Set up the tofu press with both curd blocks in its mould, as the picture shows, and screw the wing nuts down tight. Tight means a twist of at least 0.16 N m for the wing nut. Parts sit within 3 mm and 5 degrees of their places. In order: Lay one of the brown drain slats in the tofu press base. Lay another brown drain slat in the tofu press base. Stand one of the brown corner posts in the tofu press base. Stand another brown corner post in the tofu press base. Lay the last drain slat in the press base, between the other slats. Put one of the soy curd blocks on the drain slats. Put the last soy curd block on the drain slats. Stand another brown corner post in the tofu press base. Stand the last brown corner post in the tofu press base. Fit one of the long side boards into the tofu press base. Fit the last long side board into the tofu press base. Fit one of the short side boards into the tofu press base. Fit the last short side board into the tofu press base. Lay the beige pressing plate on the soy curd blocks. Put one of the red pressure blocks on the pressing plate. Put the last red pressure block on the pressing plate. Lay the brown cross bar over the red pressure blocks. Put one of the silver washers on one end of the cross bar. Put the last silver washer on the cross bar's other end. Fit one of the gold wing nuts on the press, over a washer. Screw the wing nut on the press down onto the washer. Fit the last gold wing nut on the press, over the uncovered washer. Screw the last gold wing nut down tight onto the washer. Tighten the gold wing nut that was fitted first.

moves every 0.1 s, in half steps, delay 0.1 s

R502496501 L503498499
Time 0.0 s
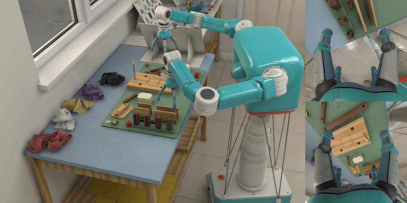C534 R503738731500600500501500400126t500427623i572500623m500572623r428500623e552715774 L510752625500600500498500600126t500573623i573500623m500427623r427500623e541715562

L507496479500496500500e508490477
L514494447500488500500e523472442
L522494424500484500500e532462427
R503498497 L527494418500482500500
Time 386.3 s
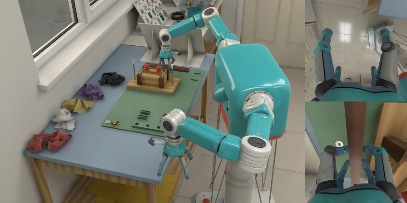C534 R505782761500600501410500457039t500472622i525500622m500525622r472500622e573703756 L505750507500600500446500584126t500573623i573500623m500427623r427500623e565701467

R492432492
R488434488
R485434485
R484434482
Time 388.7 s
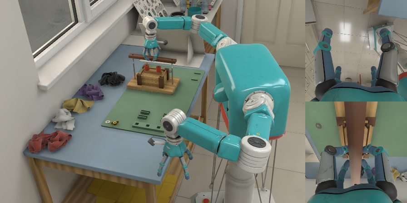C534 R484754734499600500409499457039t500472622i525500622m500524622r472500622e553713752 L505750507500600500446500584126t500573623i573500623m500427623r427500623e565701467

hold
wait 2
R500496500
R500498500
hold
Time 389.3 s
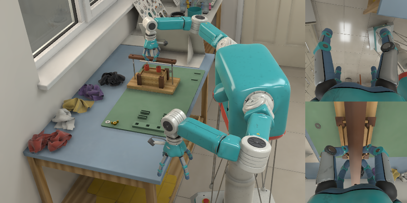C534 R483755734499600500410500457039t500472622i525500622m500524622r472500622e553713752 L505750507500600500446500584126t500573623i573500623m500427623r427500623e565701467

R502500501m499474487
R502502501
R502502501499500497500
R502502501i474501487m499475487
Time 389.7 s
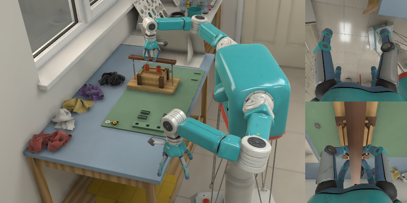C534 R483756734500600500410500457039t500472622i525500622m500524622r472500622e553714752 L505750507500600500446500584126t500573623i573500623m500427623r427500623e565701467

R502502501500500500500
R502504501i474501487m499475487
R502502501i474501487m499475487r526501488e504496502
R503504499i474501487m499475487r526501488
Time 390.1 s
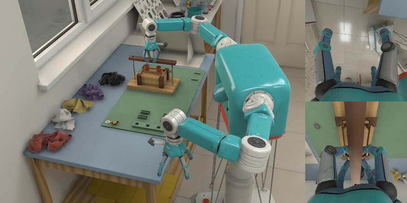C534 R483757734500600500410500457039t500472622i525500622m500524622r472500622e553714752 L505750507500600500446500584126t500573623i573500623m500427623r427500623e565701466

R501504498i474501487m499475487r526501488
R501504498i474501487m499475487r526501488
Ri474501487m499475487r526501488
Ri474501487m499475487r526501488
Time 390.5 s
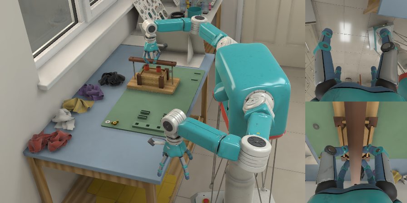C534 R483759734500600500410500457039t500472622i525500622m500524622r472500622e553714752 L505750507500600500446500584126t500573623i573500623m500427623r427500623e565701466

Ri474501487m499475487r526501488
Ri474501487m499475487r526501488
Ri474501487m499475487r526501488
Ri474501487m499475487r526501488
R502498501i474501487m499475487r526501488
R502502501i474501487m499475487r526501488
R500506500i474501487m499475487r526501488
R500508500i474501487m498475487r526501488
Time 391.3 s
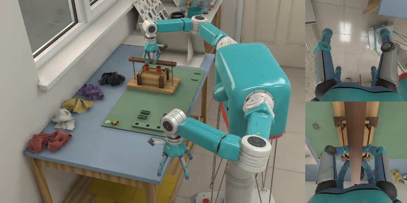C534 R483759734500600500410500457039t500472622i525500622m500524622r472500622e553715752 L505750507500600500446500584126t500573623i573500623m500427623r427500623e565701466

R500508500i474501487m498475487r526501488
R503508499i474501487m498475487r526501488
R503508499i474501487m498475487r526501488
R500506500i474501487m498475487r526501488
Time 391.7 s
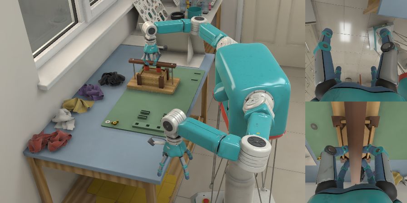C534 R483762734500600500410500457039t500472622i525500622m500524622r472500622e553716752 L505750507500600500446500584126t500573623i573500623m500427623r427500623e565701466

R499506502i474501487m498475487r526501488
Ri474501487m498475487r526501488
R502500501i474501487m498475488r526501489
R500498500i474501487m498475488r526501489
